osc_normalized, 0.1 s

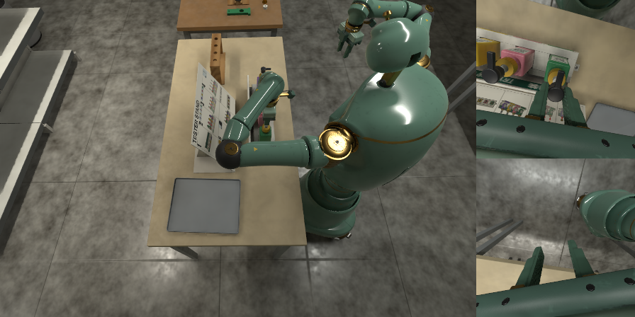R 361 -314 223, 0 0 -100, -94 35 0, 40. L 363 205 202, 2 -2 -100, -72 70 -2, 23. Base. Camera -18 704 1071, 34 -30 -89, -70 -71 -3

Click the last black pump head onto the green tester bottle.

[0.000, 0.000, 0.000, 0.000, 0.000, 0.000, 0.28, -0.001, -0.002, -0.012, 0.000, 0.000, 0.000, 0.72, 0.000, 0.000, 0.000]
